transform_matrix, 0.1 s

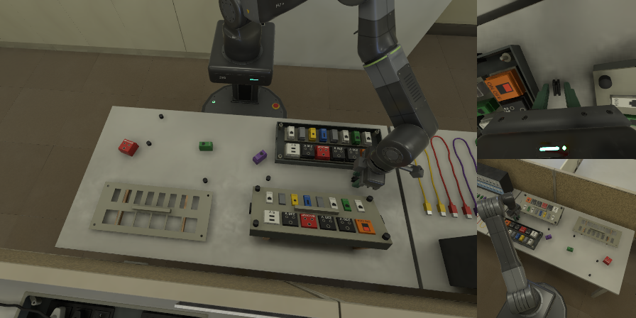R 564 416 737, 0 0 -100, 98 -20 0, 30. Base. Camera 843 76 1430, -41 -6 -91, -10 99 -2
matrix: 0.199 0.980 0.001 0.564 0.980 -0.199 0.002 0.416 0.002 0.001 -1.000 0.737; gripper: 0.030
base: 0.000 0.000 0.000

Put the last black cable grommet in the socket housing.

matrix: 0.199 0.980 0.000 0.565 0.980 -0.199 0.000 0.417 0.000 0.000 -1.000 0.736; gripper: 0.000
